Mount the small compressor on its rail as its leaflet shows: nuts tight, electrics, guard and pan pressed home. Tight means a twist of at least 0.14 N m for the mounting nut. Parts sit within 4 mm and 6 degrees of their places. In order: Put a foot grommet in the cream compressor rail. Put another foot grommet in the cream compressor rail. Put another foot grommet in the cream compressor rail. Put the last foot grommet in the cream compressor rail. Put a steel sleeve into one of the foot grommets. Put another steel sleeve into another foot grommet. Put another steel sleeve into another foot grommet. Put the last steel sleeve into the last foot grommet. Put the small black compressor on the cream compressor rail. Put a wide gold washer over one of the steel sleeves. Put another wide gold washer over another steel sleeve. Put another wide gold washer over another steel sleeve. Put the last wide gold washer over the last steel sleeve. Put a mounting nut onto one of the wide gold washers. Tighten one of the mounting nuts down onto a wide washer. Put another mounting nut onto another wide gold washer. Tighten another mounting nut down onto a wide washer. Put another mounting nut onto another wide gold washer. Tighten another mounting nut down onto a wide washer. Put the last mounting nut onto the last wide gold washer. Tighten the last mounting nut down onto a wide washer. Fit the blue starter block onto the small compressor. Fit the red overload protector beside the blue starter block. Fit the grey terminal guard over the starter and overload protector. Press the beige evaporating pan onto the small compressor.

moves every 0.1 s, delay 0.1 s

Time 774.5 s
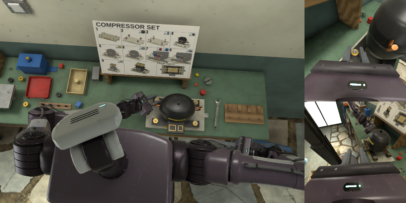C571 R565768294411540523525500597024e602659257 L506817363570553547556499417025e396740310

L499499499500487500500
L499499499500491500500
L499500500500496500500
hold
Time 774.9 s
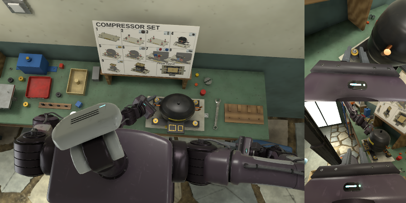C571 R565768294411540523525500597024e602659257 L506817363561553558569499428025e398743307

hold
L499499498500500500475
hold
hold
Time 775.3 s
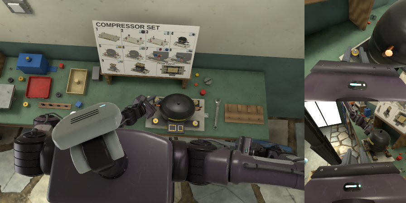C571 R565768294411540523525500597024e602659257 L506817364561553559570499428025e398743307

hold
hold
hold
L500499499500503500500
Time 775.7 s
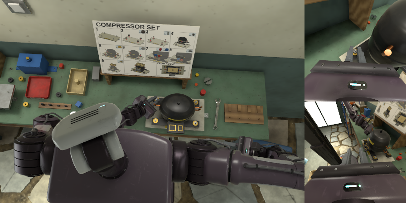C571 R565768294411540523525500597024e602659257 L506817364561553559570499428012e398743307

L500499499500507500500
L500499499500511499500
L500499499500514499500
L501499499501516500500
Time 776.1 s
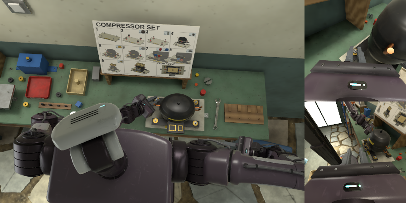C571 R565768294411540523525500597024e602659257 L506817363568553550560499420012e395740311

L501499499501516500500
L501499498500516500500
L501499498500516500500
L501500498500516500500
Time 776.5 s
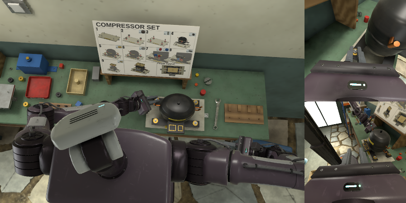C571 R565768294411540523525500597024e602659257 L506817363579553531537499407012e394735318

L501500498501516500500
L501500498501516500500
L501500498500516500500
L501500498500515500500
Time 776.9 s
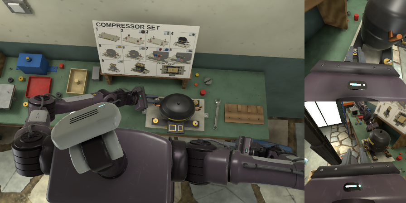C571 R565768294411540523525500597024e602659257 L506817363584553513516499401012e397731323

L501499498500512500500
L501499498500508500500
hold
hold
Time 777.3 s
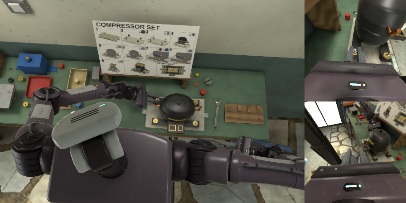C571 R565768294411540523525500597024e602659257 L506817362585553497497500400012e401728328

L501499499500500500514
L501499499500500499509
hold
hold
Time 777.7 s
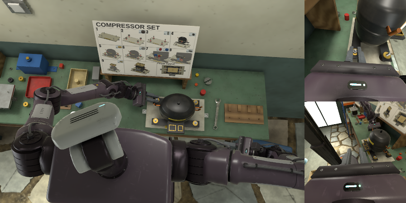C571 R565768294411540523525500597024e602659257 L506817362585553497497499400019e402728328

L500500499500500500500
hold
L499499499500499500500
L499499499500495500500
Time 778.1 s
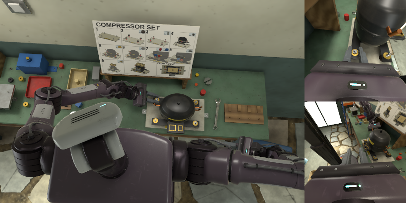C571 R565768294411540523525500597024e602659257 L507817362585553497497499400021e402728328

L499499499500491500500
L498499500501487500500
L499499501501485500500
L499499500500484500500
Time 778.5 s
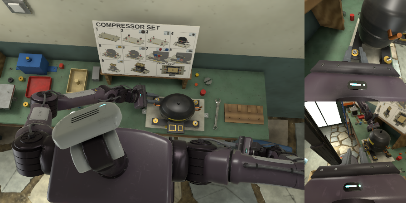C571 R565768294411540523525500597024e602659257 L507817363584553513515500401021e397731323

L499499500500483500500
L498500500500483500500
L499499500500484499500
L499499500500484499500
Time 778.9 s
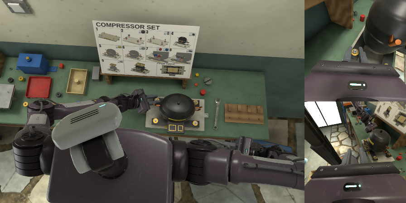C571 R565768294411540523525500597024e602659257 L507817363578553533540499408021e394736316

L499500500500484500500
L499499500501483500500
L499499500501484500500
L499499499500486500500
